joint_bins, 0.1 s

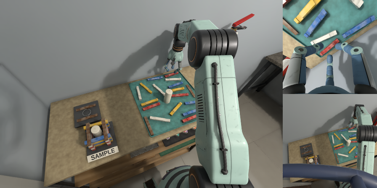R joints 24 45 62 4 66 -42, 581 -252 985, 2 1 -100, 95 30 3, 36, tips 0 -28 146, 22 13 146, -22 13 146. Torso joints 287. Base. Head -22 51. Camera 43 182 1533, 59 -23 -77, -37 -93 0

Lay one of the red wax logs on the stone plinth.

129 137 116 129 131 141 30 128 122 131 139 134 133 117 134 133 128 128 128 128 128 128
